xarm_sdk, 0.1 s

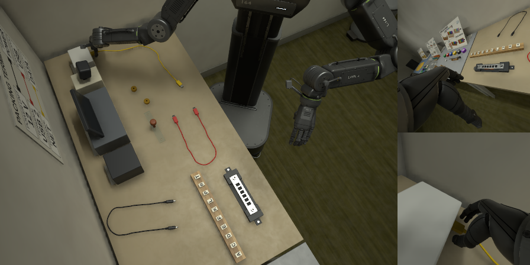R 134 -733 44, 14 -19 -97, -82 -58 -1, 37, tips 13 14 104, 20 64 105, 5 64 105, -8 34 55, -18 32 50. L 445 189 253, 0 0 -100, -100 0 0, 81, tips 13 10 103, 18 -89 104, 3 -89 105, -11 -90 102, -24 -88 86. Base. Camera 959 -38 1198, -41 -9 -91, -23 97 1
right.set_servo_cartesian([133.7, -732.9, 44.3, -179.6, -13.9, -54.9])
right.set_gripper_position(393)
right.move_thumb(12.8, 14.2, 104.2)
right.move_index(19.9, 64.3, 105.1)
right.move_middle(4.9, 63.8, 104.8)
right.move_ring(-8.4, 33.8, 55.4)
right.move_little(-18.0, 32.4, 49.6)
left.set_servo_cartesian([444.5, 188.7, 253.4, 179.9, 0.0, -90.0])
left.set_gripper_position(850)
left.move_thumb(12.6, 10.3, 103.3)
left.move_index(17.7, -89.0, 104.3)
left.move_middle(3.3, -89.5, 105.3)
left.move_ring(-10.6, -90.1, 102.1)
left.move_little(-23.7, -87.8, 85.8)
base.move(0.0, 0.0, 0.0)

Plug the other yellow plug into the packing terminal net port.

right.set_servo_cartesian([132.1, -731.1, 52.5, -179.6, -13.9, -54.9])
right.move_thumb(13.0, 14.3, 104.3)
right.move_index(19.9, 64.2, 105.2)
right.move_middle(4.9, 63.9, 104.8)
right.move_ring(-8.3, 33.8, 55.5)
right.move_little(-17.9, 32.4, 49.6)
left.set_servo_cartesian([444.4, 188.7, 253.4, 179.8, 0.0, -90.0])
base.move(0.1, -0.1, 0.0)
